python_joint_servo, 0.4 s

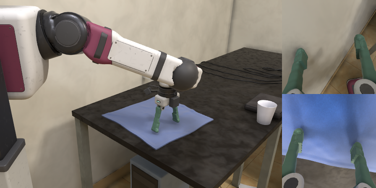R joints -14 70 88 -109 76 -47, 281 -477 724, 0 0 -100, 65 -76 0, 100. L joints -43 -5 101 -107 13 101, 288 212 660, 84 0 -54, 0 -100 0, 100. Torso joints 659. Camera -602 -367 1221, 92 -2 -39, -2 -100 0
right.servo_j([-0.237, 1.223, 1.529, -1.899, 1.330, -0.823])
right.gripper.move(0.100)
left.servo_j([-0.746, -0.079, 1.768, -1.875, 0.234, 1.757])
left.gripper.move(0.100)
torso.move(0.659)

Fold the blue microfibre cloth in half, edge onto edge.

right.servo_j([-0.590, 1.634, 1.759, -1.572, 1.022, -0.700])
right.gripper.move(0.060)
left.servo_j([-0.745, -0.077, 1.769, -1.886, 0.233, 1.769])
